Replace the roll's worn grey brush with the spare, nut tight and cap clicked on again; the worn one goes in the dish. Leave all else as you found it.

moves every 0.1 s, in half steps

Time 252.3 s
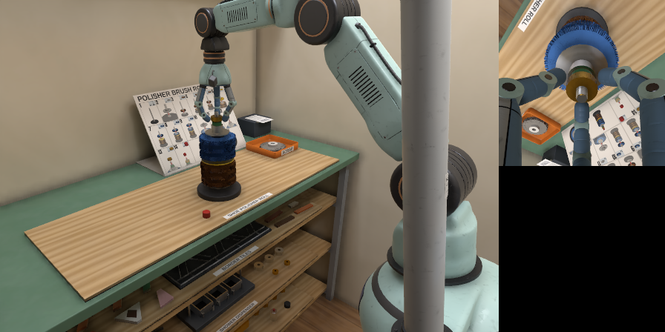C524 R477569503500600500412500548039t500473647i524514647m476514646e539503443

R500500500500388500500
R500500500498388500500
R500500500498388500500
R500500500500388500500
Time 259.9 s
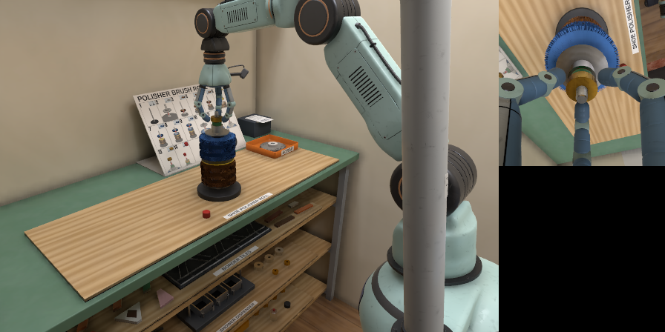C524 R477569504500600500498500400039t500472647i524514647m476514646e539503443

R500500500500478500500
hold
hold
Rt500506500i496497500m504497500
hold
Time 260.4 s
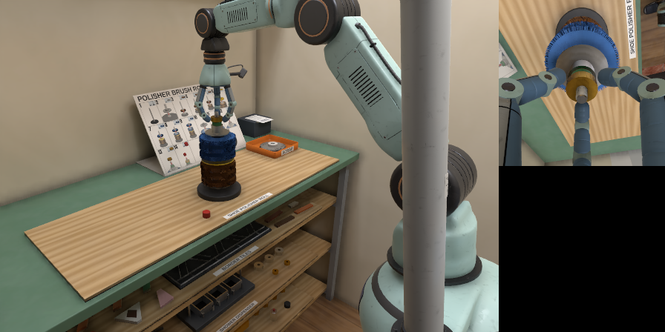C524 R477569504500600500502500400037t500473647i523514647m477514646e539503443

Rt500506500i496497500m504497500
Rt500506500i495497500m504498500
R500500498500506500500t500502499i498499499m501499499
R500500498500540500500t500511495i487493494m513493494
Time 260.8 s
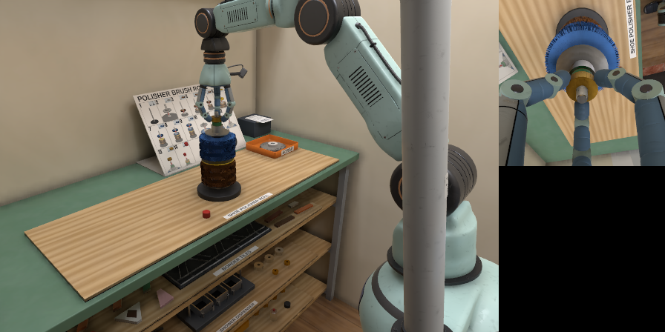C524 R477569504500600500501500400030t500478648i520511647m479512647e539502443

R500500500500576500500t500521489i476486485m524486486
R500500500500598500500t500527485i469483479m530483480
R500500498500606500500m529483480
R500498498500610500500t500525486
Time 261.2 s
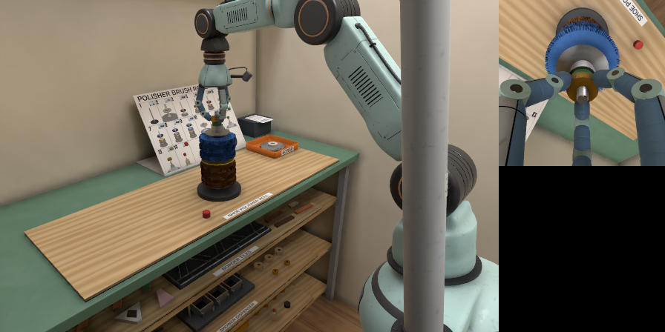C524 R477569504500600500447500415026t500480646i519510646m482511646e539503443

R500498498500612500500
R500498498500612500500
R500498500500612500500
R500498500500612500500
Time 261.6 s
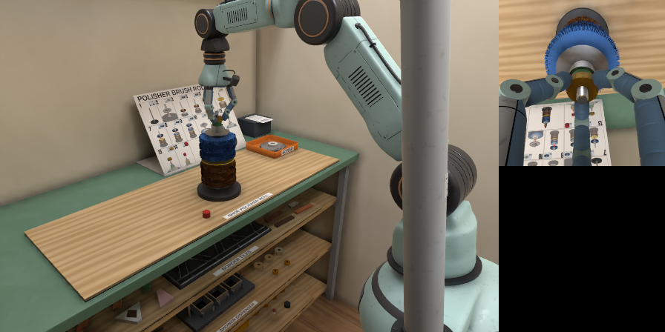C524 R477569503500600500400500493026t500480646i519510646m481511646e539503443

R500498500502612500500
R498498500502610500500
R498498500500612500500i469485479
R500498500500612500500
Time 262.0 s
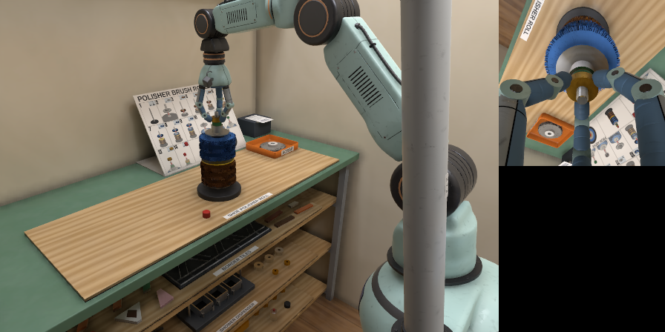C524 R477569503500600500428500569026t500480646i519510646m481511646e539503443

R500498500502612500500
R500498500502610500500
R500498502500608502500
R500498502500598502500
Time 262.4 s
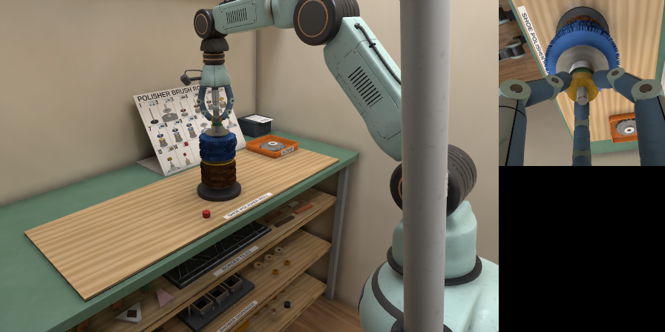C524 R477569503500600500502500600026t500480646i519510646m481511646e539503443

R500498500500586500500
R500498500500568500500
R500498502502556500500i468487479m528482480
R500498502502552500500
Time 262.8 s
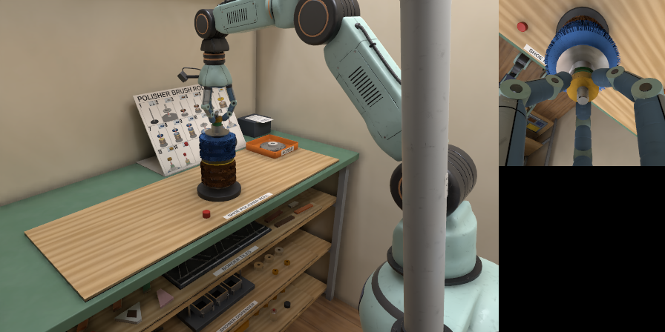C524 R477569503500600500549500587026t500480646i520508646m483512646e539503443

R500498502500552500500
R500498502500550500500t500524487i466489480m526479481
R500498502500550500500
R500498502500548500500i465491479m524478481
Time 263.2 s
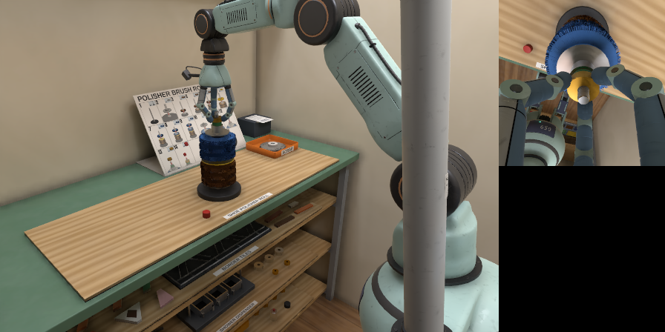C524 R477569503500600500577500564026t500480646i522507646m484514645e539503443

R500498502500544500500
R502498500500528500500i465493479m523474481
Ri466494480m522472480
R502498500i465495480m521471480
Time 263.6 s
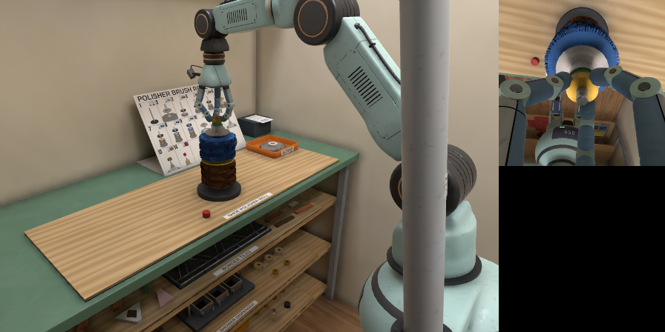C524 R477569504500600500590500543025t500480646i520506645m485516645e539503443

R502498500500502500500
Rt501524487i465496480m520469480
Rt501519491i472494485m519477485
Rt500507498i491498497m507492497
Rt500499500i501500500m499501500
Rt500497500i502502500m497501500
Rt500496499i503503499m495502499
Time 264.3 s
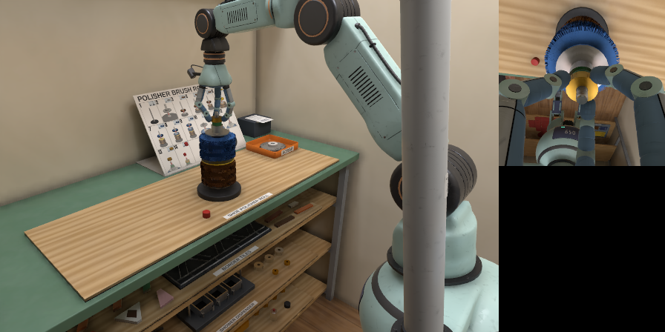C524 R477569504499600500591501542030t500477647i522506646m484518646e539503443

Rt500492499i505507500m491501500
Ri504508501m492499501
Rt500496500i502506501m494498501
R500498500m497498501
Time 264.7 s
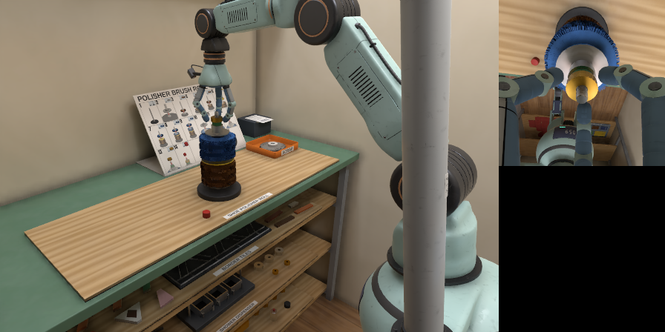C524 R477569503500600500591500542044t500470646i526514646m475517646e539503443

R500480500
R500460498m499499500
R499446494500498500500m500499500
R496444484500496498500
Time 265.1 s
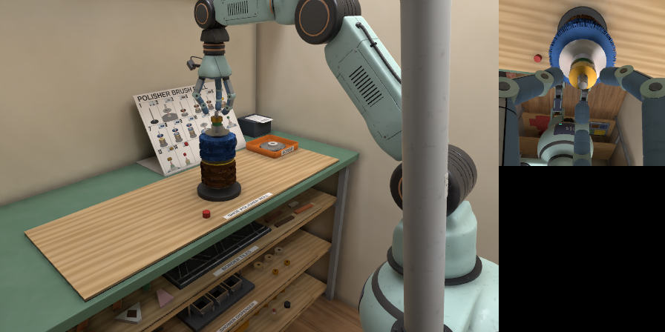C524 R477562503500600500591500542044t500470646i526515646m474515647e539502443

R492458459500490498500
R488480431500482500500
R484496409500474500500
R482510401500470500500
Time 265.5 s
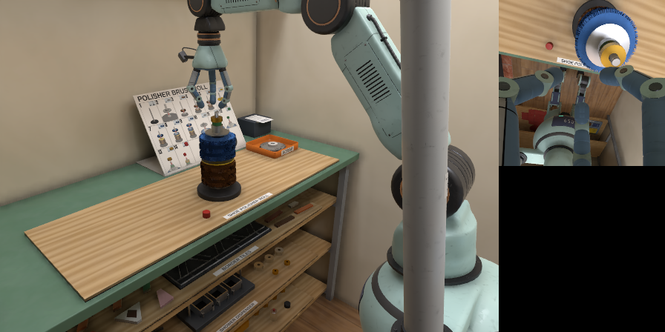C524 R475556489500600500584500554044t500470646i526515646m474515647e542496435

R483528405500468500500
R485546413498464500500
R489566427498462500500
R491582447498464500500
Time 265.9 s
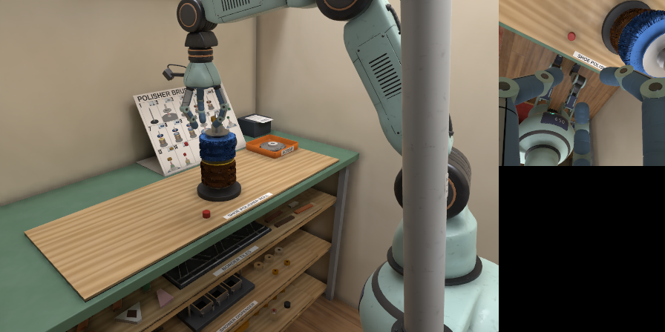C524 R472566471500600500568500574044t500470646i526515646m474515647e545491427

R494596466498466500500
R496600482500470500500
R500604492500472500500
R501604498500472502500
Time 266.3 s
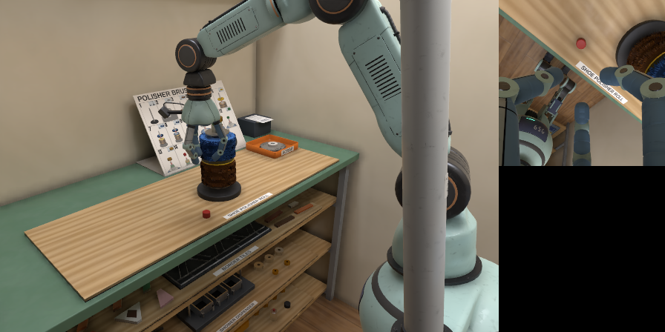C524 R471588466501600500548499587044t500470646i526515646m474515647e542493427

R500602502499472502500
R500596500500474500500
R500576500500480500500
R500550500500488500500
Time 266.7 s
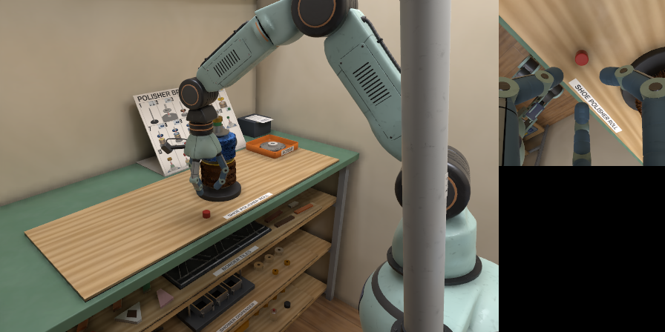C524 R471606466501600500532500595044t500470646i526515646m474515647e535499431

R502524500500494502500
R502508500
hold
hold
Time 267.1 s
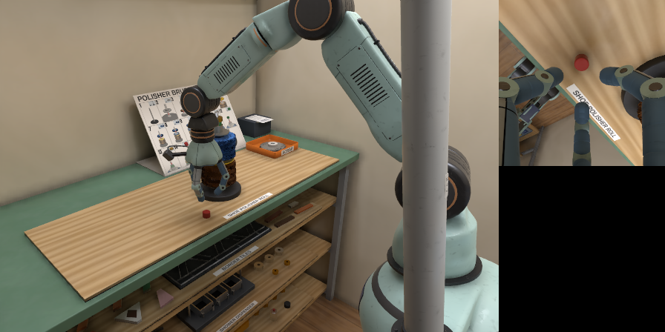C524 R471611466500600500529500596044t500470646i526515646m474515647e534500432

R498518499
R498538499
R498554499
R498558500
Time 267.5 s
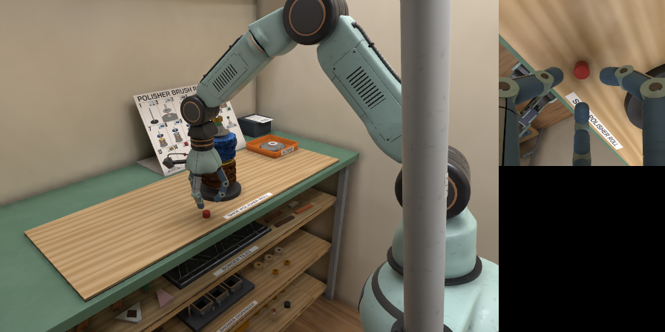C524 R471618466500600500529500596044t500470646i526515646m474515647e531503433

R500550500
R502534500
R502518500
hold
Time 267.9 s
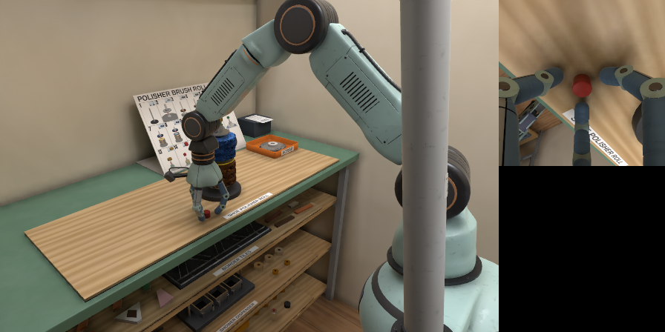C524 R471626466500600500529500596044t500470646i526515646m474515647e528506435

hold
hold
Rt500504500i496498500m504497500
hold
Ri496498500m504497500
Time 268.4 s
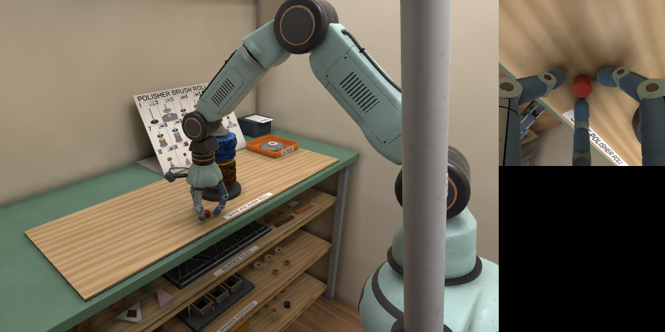C524 R471626466500600500529500596038t500473646i523514646m477513647e528506435

Rt500504501i496498500m505498500
Ri496498500m505498500
Rt500504500i496498500m505498500
Rt500506500i496497500m504497500
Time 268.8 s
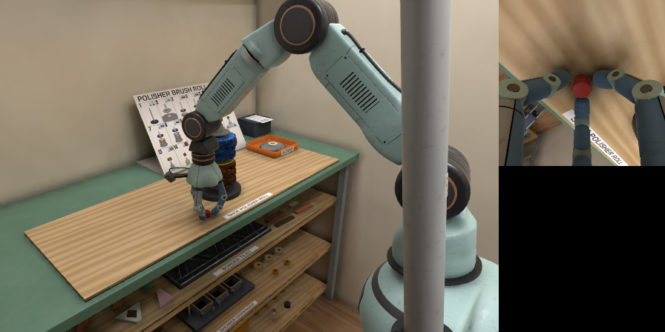C524 R471626466500600500529500596027t500477647i518511646m482510647e528506435

Ri496497500m504497500
Rt500505500i496497500m505497500
Rt500505500i496498500m505497500
Rt500501499i499500499m502499499
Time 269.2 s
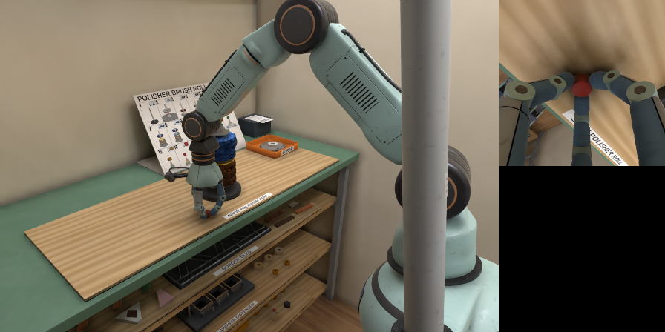C524 R471626466500600500529500596019t500482647i516509647m486508648e528506435

Rt500504498i495497497m506497497
Rt500507496i490495495m510495494
Rt500508496i490494495m510494494
hold
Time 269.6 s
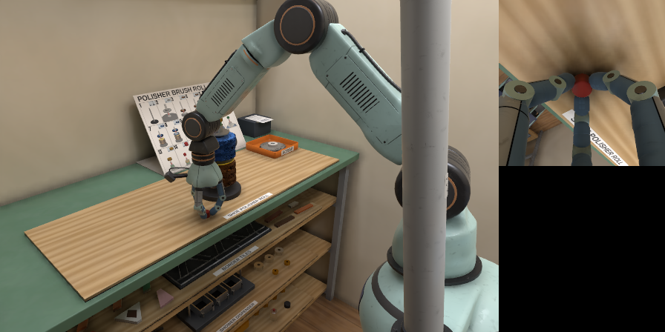C524 R471626466500600500529500596017t500483646i515508646m487508646e528506435

Rt500507497m509495495
hold
hold
R500484500t500511495i484491492m515492492
R500466500t500517491i478488486m521488486
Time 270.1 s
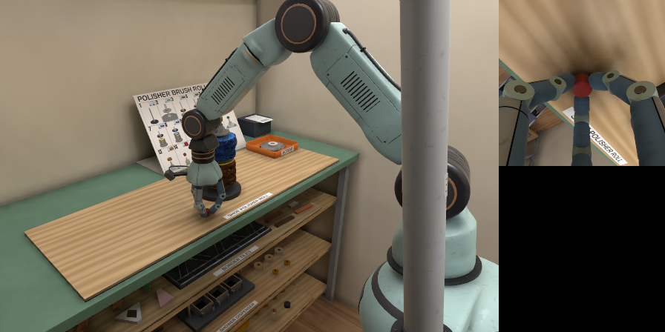C524 R471625466500600500529500596016t500483646i515508646m487507646e529506435

R500440500500494500500
R498418500500490498500i478488486m521488486
R500404500500484498500
R500400500500478500500m522489486
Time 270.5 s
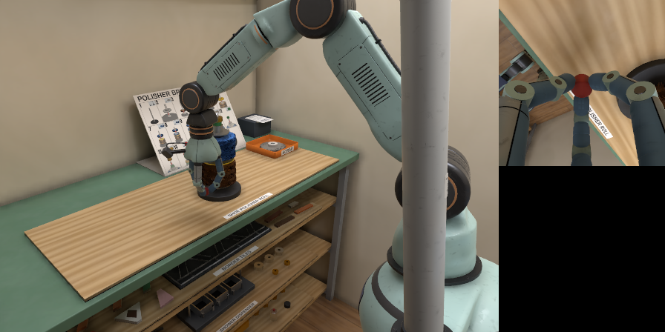C524 R471606466500600500519500598015t500484646i514508646m487507646e535499431

R500396500500476500500
R498396500500476498500
R499396502500476498500
R499396506498476499500
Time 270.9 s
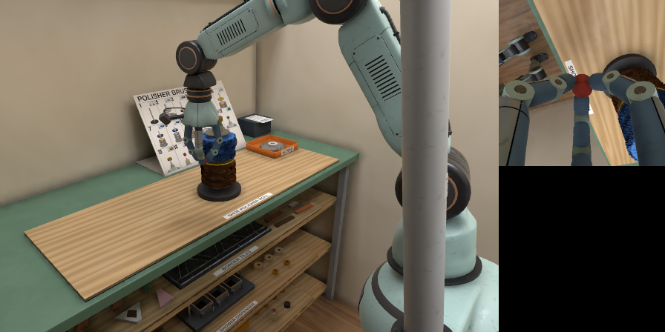C524 R471583466500600500501500600015t500484646i514508646m487507646e542493427

R504400516498474499500
R505406530500470500500
R508418550500468500500
R512432569500468498500
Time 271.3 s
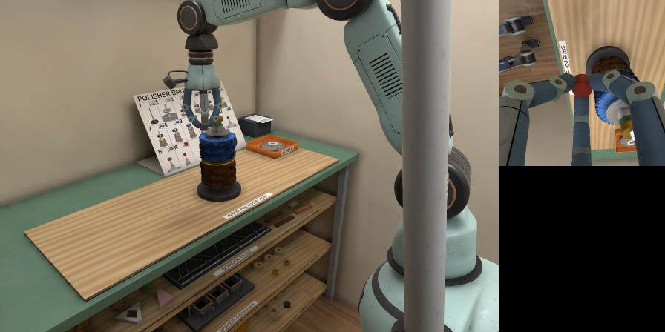C524 R472563474500600500478500598015t500484646i514508646m487507646e545491427

R515452587500468498500
R517474597500470500500i478486486
R518490601500474500500
R517502597500478500500
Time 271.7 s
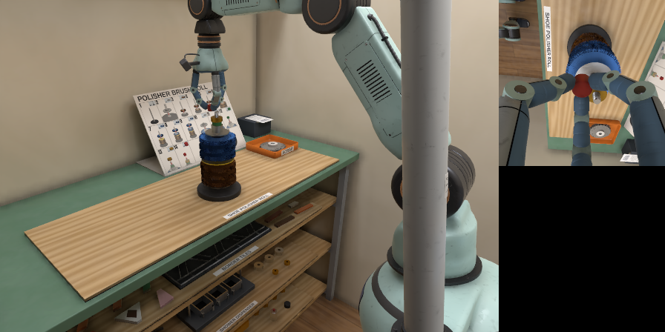C524 R476558494500600499458500591015t500484646i515508646m487507646e542497436

R514506577502482500500
R510504551502488500500
R506502525502494500500t500514493i481489488m519491489
R502502508t500511495i484490491m515493492
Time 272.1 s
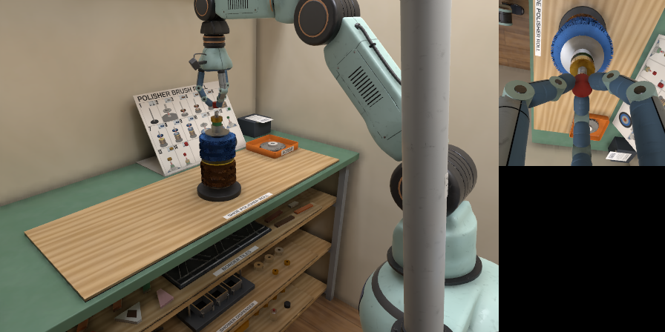C524 R477559504500600500451500587016t500484646i515508646m487507646e539503444

hold
hold
R500510498t500513494i482489489m517492490
R498520499t500514494m518492490
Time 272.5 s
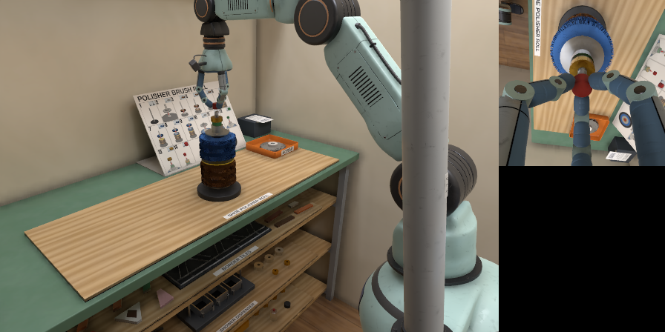C524 R477559504500600500451500587016t500483646i515508646m487507646e539503443

R498522499i481489488
R500520500
R500516500
R500516500
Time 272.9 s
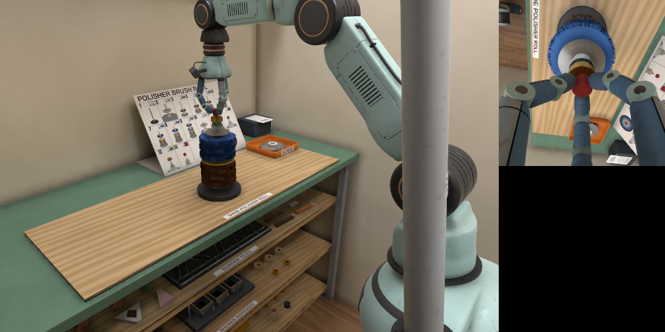C524 R477564504500600500451500587016t500484646i515508646m487508646e539503443

R500514500
R500512498t500515492i480489487m519490488
R500514500t500516491i477487485m521489486
R500516500t500518490i475486483m524488484
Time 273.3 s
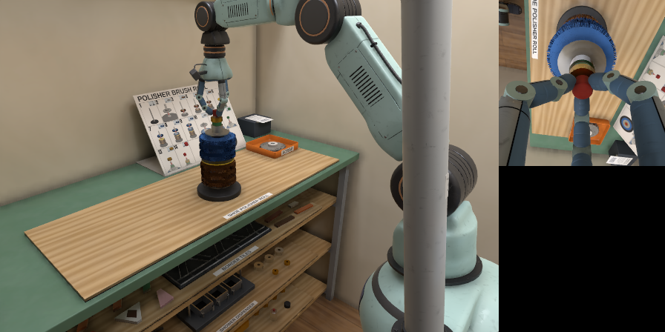C524 R477565504500600501451499587015t500485645i515508645m487507645e539502443

R498516500i474485482m525487483
hold
Ri475486483
hold
R498512500
R498508500
R498504500
R498500500
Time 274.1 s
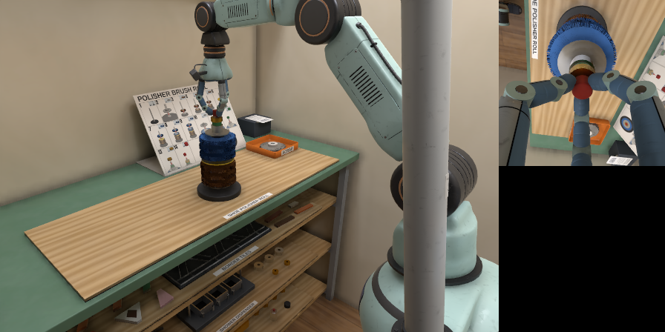C524 R477565504500600500451499587015t500485645i514508645m487507645e539502443

R498496499
hold
hold
Rt500510495i486493493m514494493
Rt500500499i499500500m501500500
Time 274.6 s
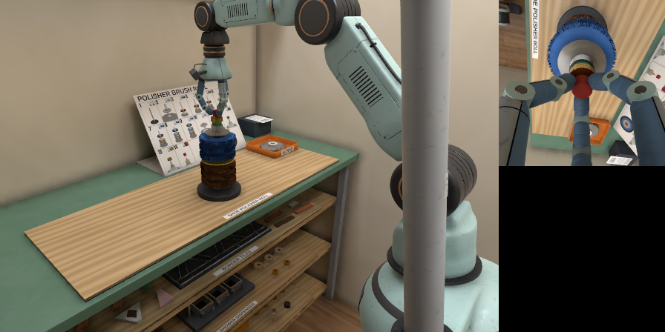C524 R477565504500600500451500587016t500484646i515508646m487507646e539503443

Rt500498500i502501500m498501500
R500498500t500496500i503502500m497502500
Rt500490500i509505499m491506499
R500500500t500485500i513508500m485509499
